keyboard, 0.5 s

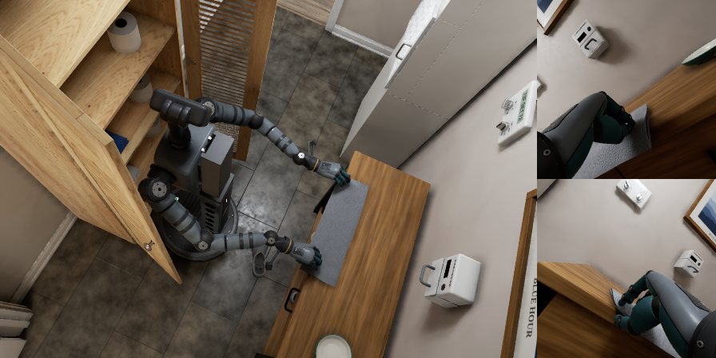R 548 1574 667, 71 64 -28, 60 -76 -24, 23, tips 16 20 125, 21 50 125, 3 65 126, -13 52 122, -28 53 109. L 398 1569 278, 63 74 -24, -69 67 27, 0, tips 14 -45 123, 23 -51 126, 3 -49 124, -13 -47 122, -28 -49 109. Camera 2402, 12 92 38, 99 -13 0

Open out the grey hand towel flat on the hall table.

R> a1 r4 x23 thumb 1 4 -1 index 0 -3 -1 middle 0 -3 0 ring 0 -4 1 little 0 -4 0
